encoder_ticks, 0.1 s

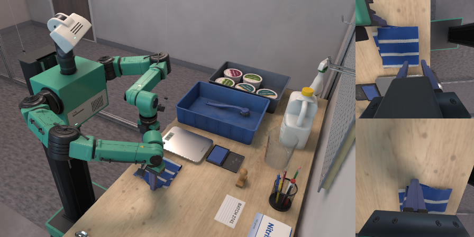R joints 97 26 -110 67 -79 78 132, 511 -89 914, -1 -3 -100, -100 5 0, 0. L joints 101 30 -93 114 99 -88 -6, 419 28 989, 0 0 -100, -100 0 0, 35. Torso joints 759. Camera 936 -700 1807, -38 71 -60, 87 49 3
3149,2341,802,2808,1149,2940,3548,0,3193,2387,985,3346,3173,1045,1978,35,759

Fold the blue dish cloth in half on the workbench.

3141,2329,801,2785,1150,2938,3537,0,3192,2385,985,3341,3173,1045,1975,35,759
